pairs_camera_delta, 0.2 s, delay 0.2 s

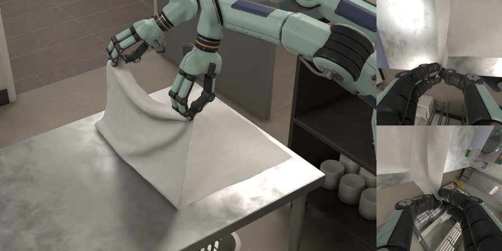R -224 -203 1929, -79 57 25, -47 -28 -84, 0, tips 0 -9 174, 15 6 173, -15 7 174. L 2 -35 1625, -24 88 40, 78 -7 62, 0, tips 0 8 174, 15 -7 174, -15 -5 173. Camera 1191, 0 -82 -57

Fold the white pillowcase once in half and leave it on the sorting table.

R: position x=+35 y=+1 z=+35 rotation rx=+0.0 ry=+4.8 rz=-8.7 thumb thumb_x=+0 thumb_y=+9 thumb_z=-4 index index_x=+0 index_y=-8 index_z=-4 middle middle_x=+0 middle_y=-10 middle_z=-5 | L: position x=+41 y=+6 z=+39 rotation rx=+0.1 ry=+0.1 rz=-0.2 thumb thumb_x=+0 thumb_y=-9 thumb_z=-3 index index_x=+0 index_y=+9 index_z=-4 middle middle_x=+0 middle_y=+7 middle_z=-3
